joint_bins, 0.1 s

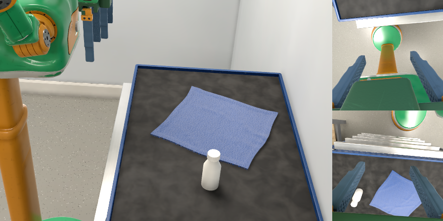R joints 12 141 24 101 -30 107 -153, 228 -239 272, 0 0 -100, 0 100 0, 80. L joints 135 2 -81 89 -45 98 -86, 227 -31 220, 0 0 -100, 0 -100 0, 80. Torso joints 849. Camera 408 -1183 787, -1 81 -58, 100 4 5

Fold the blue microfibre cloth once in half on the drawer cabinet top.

128 128 128 128 128 128 128 239 128 127 128 127 128 128 128 239 128
